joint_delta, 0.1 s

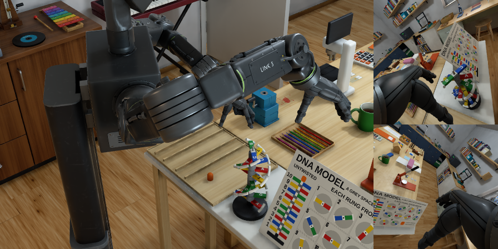R joints -7 126 25 120 102 -56 48, 462 -274 607, 0 0 -100, 100 0 0, 81, tips 13 -10 103, 18 89 104, 3 89 105, -11 90 102, -24 88 86. L joints 44 64 -73 139 30 -63 67, 385 141 307, -4 -14 -99, -96 27 0, 81, tips 12 9 104, 19 -88 105, 5 -82 106, -8 -34 55, -18 -33 50. Torso joints 900. Base. Camera 28 -1148 1266, 12 80 -58, 98 -18 -4

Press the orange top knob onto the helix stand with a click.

Lt500501500i500499500m500492499r500500499l500500500 B500500500
